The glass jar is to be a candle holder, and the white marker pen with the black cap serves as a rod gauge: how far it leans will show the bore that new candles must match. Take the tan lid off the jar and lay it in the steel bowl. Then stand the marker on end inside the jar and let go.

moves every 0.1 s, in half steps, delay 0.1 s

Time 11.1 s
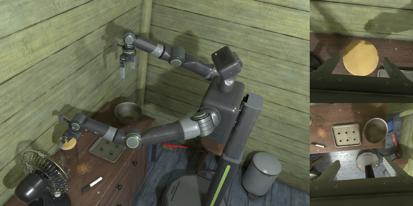C540 R480701558500600500540500592110e549671568 L402779492457588519540500591110e498740471

L500512503
hold
hold
hold
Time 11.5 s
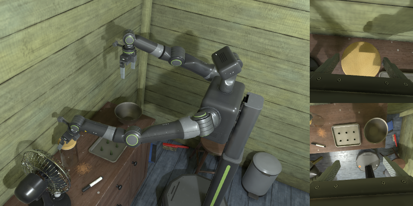C540 R480701558500600500540500592110e549671568 L401781492457588519540500591110e498739472

L507496499500498500460
L506496500500498500460
L506496500500500500460
hold
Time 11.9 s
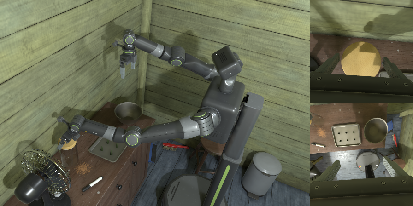C540 R480701558500600500540500592110e549671568 L401781492457588519540500592103e498739473

L508498500500500500460
L508498500500500500490
L507498499500500500490
L506498500500500500490
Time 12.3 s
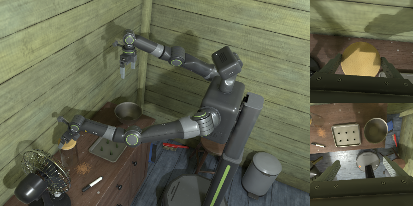C540 R480701558500600500540500592110e549671568 L401781493457588519540500592098e498739473

hold
hold
hold
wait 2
L507488499
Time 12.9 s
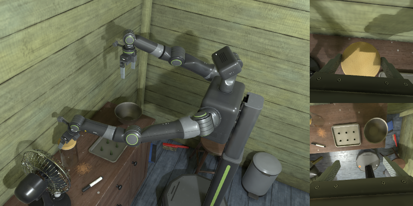C540 R480701558500600500540500592110e549672568 L401781493457588519540500592098e498739473

L507476499
L507464502
L507458502
L507456502
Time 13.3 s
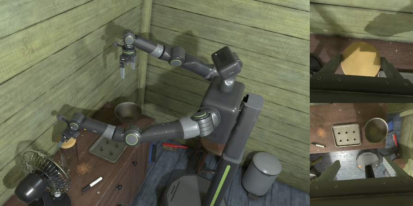C540 R480701558501600500540500592110e549672568 L401775492457588519540500592098e497737472

L507458502
L507474502
hold
hold
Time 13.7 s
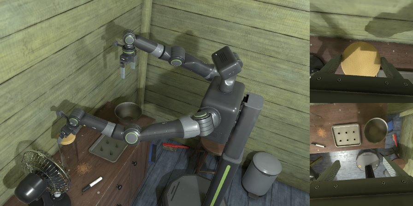C540 R480701558500600500540500592110e549671568 L401770492457588519540500592098e497735472

hold
hold
L508494500
L510496502
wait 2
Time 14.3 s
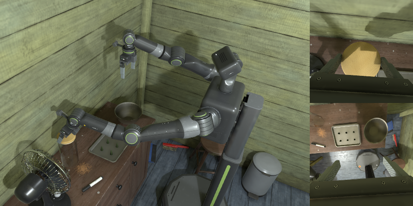C540 R480701558500600500540500592110e549671568 L401770493457588519540500592098e497736472

L506496500
hold
L515498514498504504500
L533500537497510508500
L551502559494516511500
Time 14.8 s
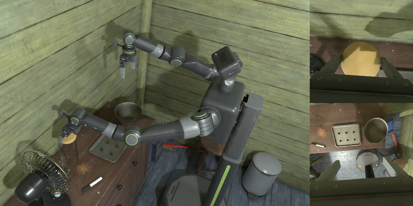C540 R480701558501600500540500592110e549671568 L404770496455587519543503590098e499742471

L558504574494522514500
L564506583494524514500
L565506584494524514500
L566504586494524511500
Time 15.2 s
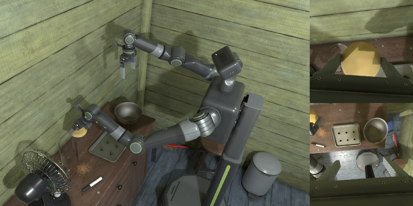C540 R480701558501600500540500592110e549671568 L415772511450584522555511583098e504754473

L569506586495524510500
L569506586497522505500
L569508586499518499500
L569508586500516494500
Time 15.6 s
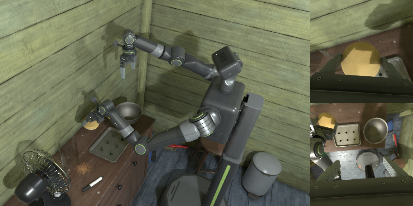C540 R480701558501600500540500592110e549672568 L432774532450582529569517571098e513767484

L569508586500516494500
L569506586500516492500
L571506584500516492500
L572506586499516493500
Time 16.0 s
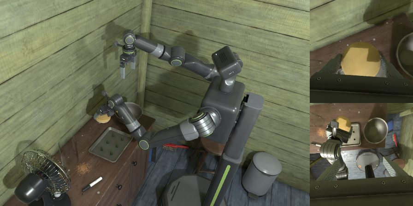C540 R480701558501600500540500592110e549672568 L444776549458584534577513563098e517770494

L573508585498516491500
L572508583495516488500
L571510582489516485500
L571510579487516485500
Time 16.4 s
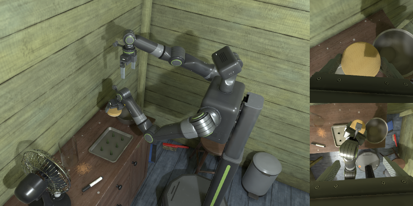C540 R481701558500600500540500592110e549672567 L462778569471589535585508551098e526770513

L568508576487514485500
L564506569487514485500
L555504558488512487500
L546504548491510490500
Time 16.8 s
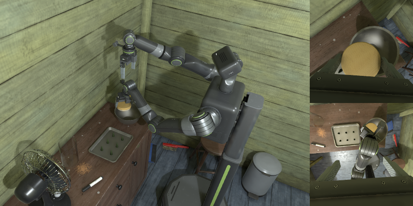C540 R481701558500600500540500592110e549672567 L475780585484595528591503542098e531764526

L542504543492510491500
L532502530495506494500
L515498511497502497500
L506498500
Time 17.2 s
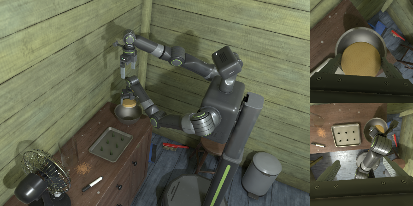C540 R481701558500600500540500592110e549672567 L481781591490597524593500537098e533760531

L501498499
hold
L501514501
L498540504
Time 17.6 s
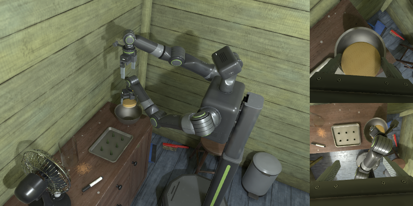C540 R481701558500600500540500592110e549672567 L481782592490597524593500537098e533761531

L498564507
L498578507501502501500
L498580504
L501576501
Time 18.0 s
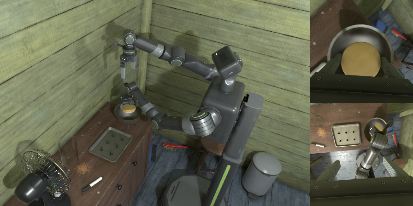C540 R481701558500600500540500592110e549672567 L480797593490597524593500536098e535764530

L503568500
L501556499
L503542497
L503530497
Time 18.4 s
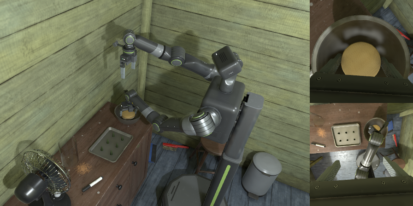C540 R481701558500600500540500592110e549672567 L480812593490597524593500536098e537768528

L503520500
L503514500
L501508499
hold
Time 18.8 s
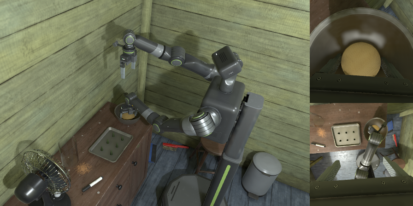C540 R481701558500600500540500592110e549672567 L480816593490596524593500536098e538768528

L504498499
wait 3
L501498499
L500498497
L500498497
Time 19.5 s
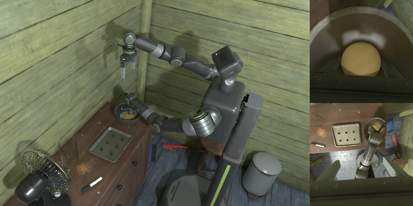C540 R481701558500600500540500592110e549672567 L480817593490596524593500536098e538768528

hold
hold
L501498499500500500514
L501498499500500500506
hold
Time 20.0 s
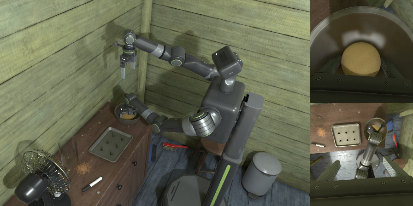C540 R481701558500600500540500592110e549672567 L479817593490597524593500536098e537768528

hold
hold
hold
hold
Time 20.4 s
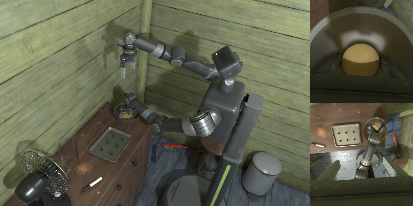C540 R481701558500600500540500592110e549672567 L479817593490596524593500536104e537768528

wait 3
L504466499
L504434499
L503414500
L502406496500500500460
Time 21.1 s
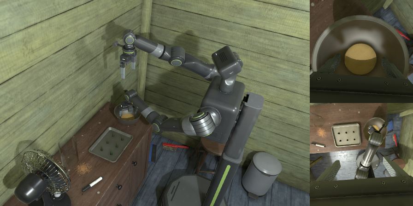C540 R481701558500600500540500592110e549672567 L479805593490596525593500536104e536766529

L490408477497502503460
L475418458493508507460
L462450434491514511500
L452478414486516515460
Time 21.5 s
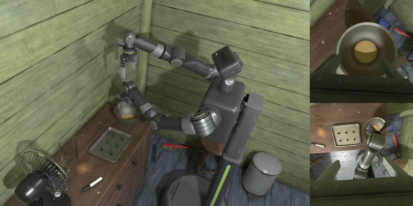C540 R481701558500600500540500592110e549672567 L474788584486597521595507531084e531764526

L451500404484516515464
L453506403484518515500
L459512400482518513500
L463514399481518515500
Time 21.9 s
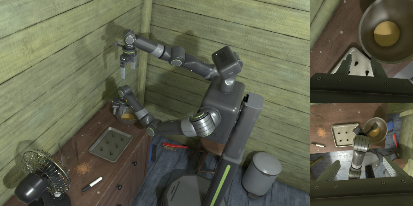C540 R480701558500600500540500592110e549672567 L463789562478597512597520516048e527769516

L467516398479520513500
L473516398477520510500
L477516397477518510500
L480518397475520509500
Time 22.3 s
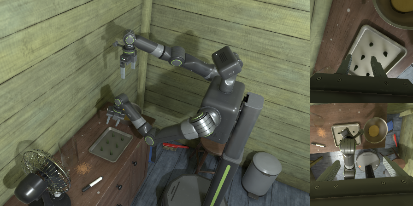C540 R480701558500600500540500592110e549672567 L456793539470595500595530498048e526775503

L483518394473520508500
L486518394473520508500
L490516396471520507500
L493516396470522505500
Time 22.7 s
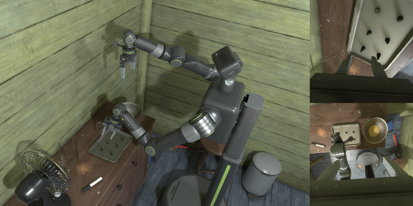C540 R480701558500600500540500592110e549672567 L453797519465593487592532479048e527780493

L497518398470522503500
L500518401470520500500
L504516405470520500500
L506516408469520501500
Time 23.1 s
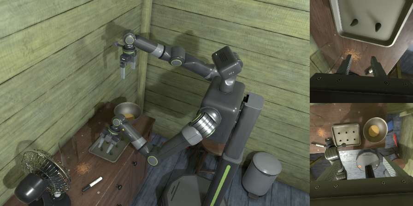C540 R480701558500600500540500592110e549672568 L452801496460588473586526457048e530784479

L509518411470520500500
L509518417470520497500
L510518424472518496500
L509514433473516497500
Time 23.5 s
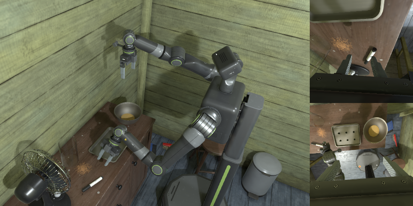C540 R480701558500600500540500592110e549672568 L453806475456580459578511438048e538789464

L509512441476514497500
L510510451482510498500
L507506472489506499500
L503500492
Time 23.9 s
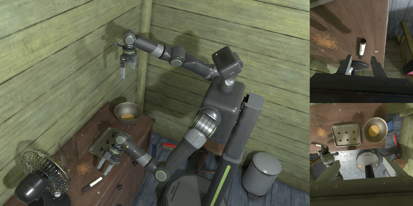C540 R480701558500600500540500592110e549672568 L454809464454575452572501431048e541790458

hold
hold
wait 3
L503498503
hold
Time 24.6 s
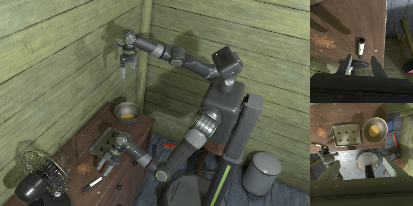C540 R480701558500600500540500592110e549672568 L454809464454574452572500431048e542790458

hold
hold
L496518496500500500492
L492540491
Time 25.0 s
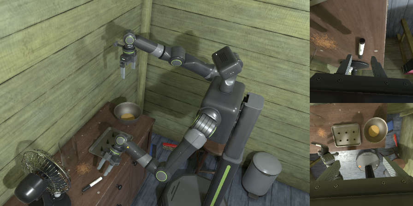C540 R481701558500600500540500592110e549672568 L454811464454574452572500431048e542790458

L495544491
L495536494
L497526497
L500518497
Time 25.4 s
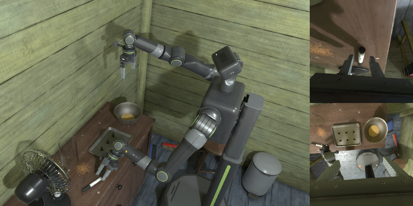C540 R480701558500600500540500592110e549672568 L452819462454574452572500431040e543791458

L501512499
L501510499
hold
hold
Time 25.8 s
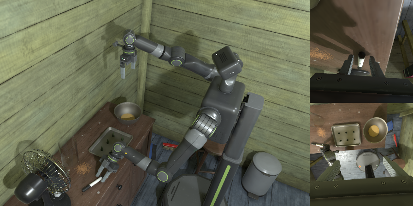C540 R480701558500600500540500592110e549672568 L452822462454574452572500431040e544791459

L503496500500500500460
hold
hold
L501498501
hold
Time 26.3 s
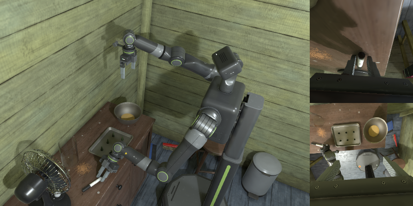C540 R480701558500600500540500592110e549672568 L452822462454574452572500431017e544791458

hold
hold
hold
L503480500
L503462500
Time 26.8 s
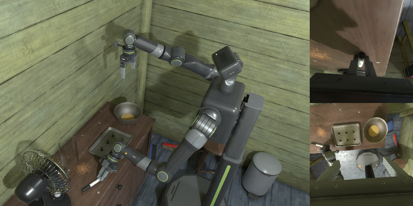C540 R480701558500600500540500592110e549672568 L452821462454574452572500431016e543791458

L501452501
L501450501
L503450500497502500500
L503454500
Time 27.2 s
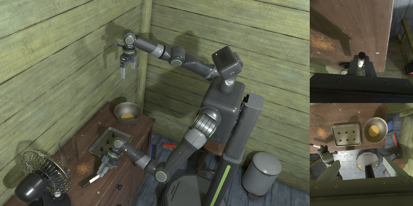C540 R480701558500600500540500592110e549672568 L452810462453574452572500430016e541789456

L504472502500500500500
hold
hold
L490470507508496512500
